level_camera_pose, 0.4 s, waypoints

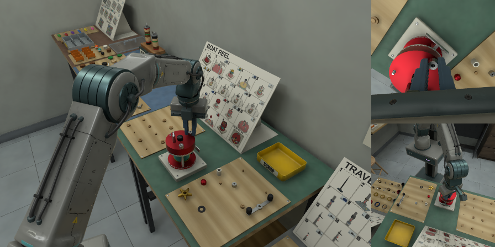R -16 605 748, 0 100 0, 98 0 -22, 14. Camera 731, -3 61 79, 100 5 0
R496651437500600500598500478014

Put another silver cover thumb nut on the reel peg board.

R496651437500600499581501559000
